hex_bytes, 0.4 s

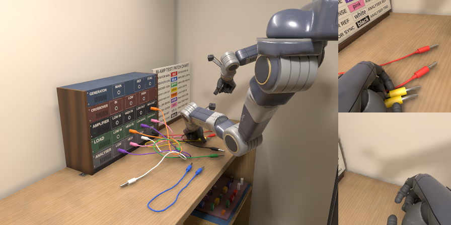R 244 303 1340, -36 90 25, 58 0 81, 12, tips 17 28 107, 17 66 108, 7 44 74, -10 41 66, -21 39 59. L 151 490 1183, 42 90 14, 31 0 -95, 12, tips 17 -27 107, 17 -66 108, 7 -43 75, -10 -40 66, -21 -39 59. Base. Camera 1311, 0 28 96, 100 1 0

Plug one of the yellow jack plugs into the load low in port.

800800800800800800DE78008008008008008008008008008008008008008008007E97F9831800800800E318077F3804800800800800800800800800800800800800800800800
